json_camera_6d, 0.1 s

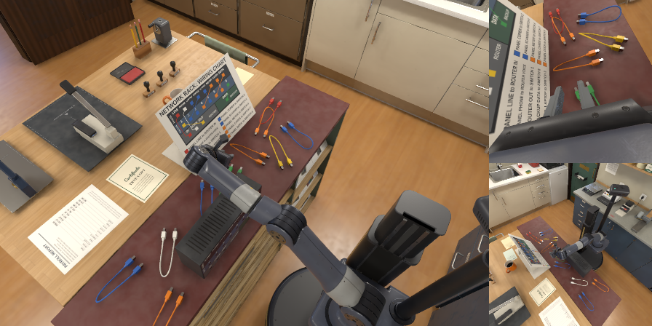R -67 -30 1253, 36 -9 93, 86 41 -29, 29. Base. Camera 2005, 0 -58 -82
{"arm": {"position": [-0.067, -0.030, 1.253], "rotation": [0.359, -0.907, -0.222, 0.862, 0.413, -0.294], "gripper": 0.029}, "base": [0.000, 0.000, 0.000]}

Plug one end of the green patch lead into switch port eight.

{"arm": {"position": [-0.068, -0.013, 1.279], "rotation": [0.358, -0.907, -0.222, 0.862, 0.413, -0.295], "gripper": 0.032}, "base": [0.000, 0.000, 0.000]}
